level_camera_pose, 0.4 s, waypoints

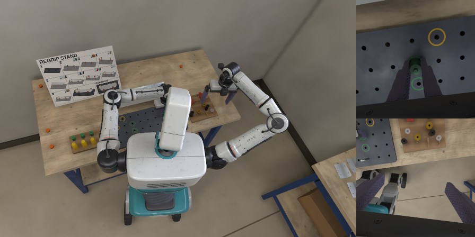R 357 1033 697, 0 100 0, 100 0 8, 128. L 99 1310 754, 0 100 1, 93 0 36, 21. Base. Camera 1328, 13 87 48, 99 -15 0
R589758424500600500600500508128 L525828438500600501593500536021 B500500500

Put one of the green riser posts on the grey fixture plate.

R589758425500600500600500508128 L525829439500600500593500536000
